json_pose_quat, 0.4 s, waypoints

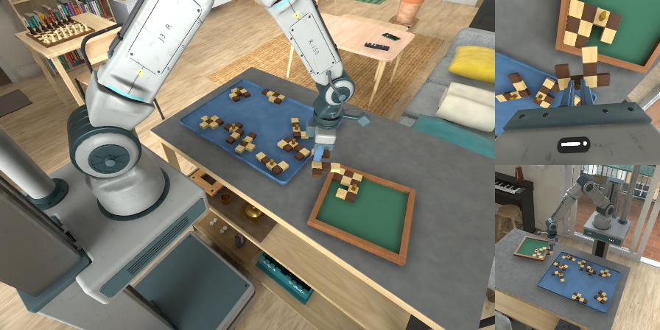R 482 -259 94, 0 0 -100, -86 -51 0, 11. Base. Camera -40 -448 637, 50 44 -74, 64 -77 -3
{"arm": {"position": [0.482, -0.259, 0.094], "rotation": [0.001, -0.869, 0.494, -0.001], "gripper": 0.011}, "base": [0.000, 0.000, 0.000]}

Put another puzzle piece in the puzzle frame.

{"arm": {"position": [0.459, -0.323, 0.090], "rotation": [0.000, -0.790, 0.613, -0.002], "gripper": 0.000}}
